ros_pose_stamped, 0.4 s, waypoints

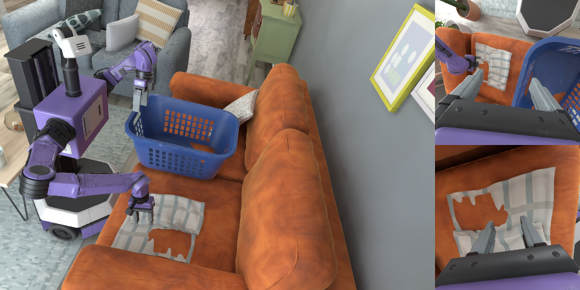R 507 -360 115, 17 -16 -97, -98 -3 -17, 52. L 378 -34 465, 0 -31 -95, 0 95 -31, 94. Camera 713 -1031 1202, 3 76 -65, 98 13 18
right_pose: {position: {x: 0.5072, y: -0.3604, z: 0.1148}, orientation: {x: -0.708, y: 0.696, z: -0.118, w: 0.004}}
right_gripper: {position: 0.0517}
left_pose: {position: {x: 0.3785, y: -0.0344, z: 0.4654}, orientation: {x: -0.002, y: -0.988, z: 0.157, w: 0.001}}
left_gripper: {position: 0.0940}

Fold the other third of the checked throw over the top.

right_pose: {position: {x: 0.4349, y: -0.4006, z: 0.0855}, orientation: {x: -0.698, y: 0.692, z: -0.153, w: -0.107}}
left_pose: {position: {x: 0.3781, y: -0.0343, z: 0.4658}, orientation: {x: -0.002, y: -0.988, z: 0.155, w: -0.001}}
